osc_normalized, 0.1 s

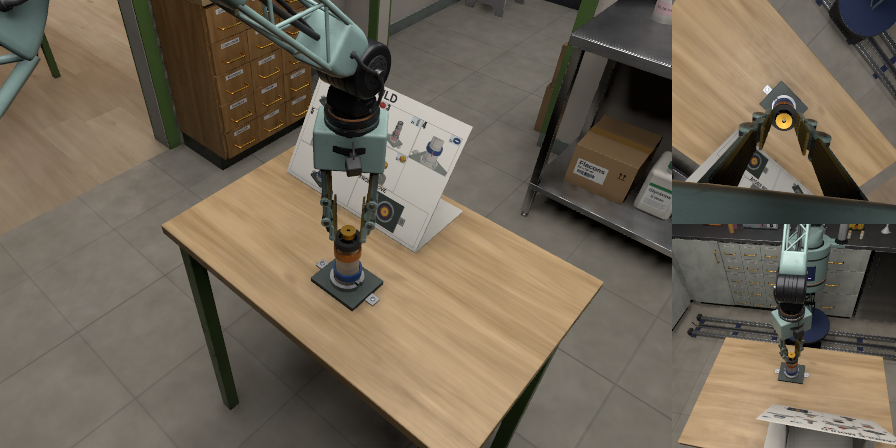R 920 19 166, -1 0 -100, -60 80 0, 45. Camera 354 -473 897, 53 49 -69, 68 -73 0

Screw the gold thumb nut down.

[0.000, 0.000, 0.000, 0.000, 0.000, 0.184, 0.49]
